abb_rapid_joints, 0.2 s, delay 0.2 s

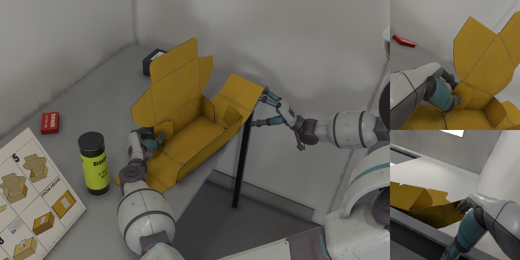R joints 1 48 -3 85 30 59 19, 571 -519 823, 95 28 -14, 13 4 99, 119, tips 21 -14 152, 30 125 154, 6 130 155. L joints 69 20 -65 70 140 -22 -20, 793 -174 848, -21 -94 -26, -96 25 -13, 0, tips 30 -48 152, 35 -69 153, 5 -64 155. Torso joints 473. Base. Camera 205 752 1810, 33 -69 -65, -88 -47 4
T_ROB_R: MoveAbsJ [1.4,48.1,-2.8,85.2,30.2,59.4,18.8], vmax, fine, tool0;
T_ROB_R: g_MoveTo 119.0;
T_ROB_R: Set_thumb [21.0,-13.6,151.6];
T_ROB_R: Set_index [29.7,125.2,154.0];
T_ROB_R: Set_middle [5.6,130.2,154.7];
T_ROB_L: MoveAbsJ [68.8,20.0,-64.6,69.6,140.1,-22.2,-20.1], vmax, fine, tool0;
T_ROB_L: g_MoveTo 0.0;
T_ROB_L: Set_thumb [30.2,-47.7,151.7];
T_ROB_L: Set_index [34.9,-69.3,153.0];
T_ROB_L: Set_middle [5.0,-63.7,155.2];
Set_torso [472.6];
Set_base [0.0,0.0,0.0];

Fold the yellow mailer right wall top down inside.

T_ROB_R: MoveAbsJ [1.4,48.1,-2.9,85.2,30.1,59.3,18.8], vmax, fine, tool0;
T_ROB_R: g_MoveTo 117.1;
T_ROB_R: Set_thumb [21.1,-13.6,151.6];
T_ROB_R: Set_index [29.6,116.7,156.4];
T_ROB_R: Set_middle [5.6,129.6,154.4];
T_ROB_L: MoveAbsJ [68.8,19.9,-64.5,69.5,140.1,-22.3,-20.3], vmax, fine, tool0;
T_ROB_L: g_MoveTo 0.4;
T_ROB_L: Set_thumb [23.7,-76.5,138.5];
T_ROB_L: Set_index [28.8,-53.6,145.3];
T_ROB_L: Set_middle [6.2,-80.1,155.8];
Set_base [0.2,-0.1,0.0];
